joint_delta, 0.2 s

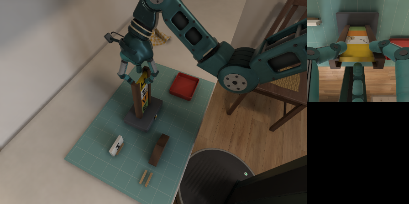R joints -10 26 97 37 -102 128, 509 139 240, 0 0 -100, -23 -97 0, 44, tips 0 -30 152, 27 16 153, -26 15 153. Torso joints 798. Camera 216 394 664, 37 -41 -83, -74 -67 1

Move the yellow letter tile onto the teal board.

R500492489497516488491t500505500i495497500m505497500
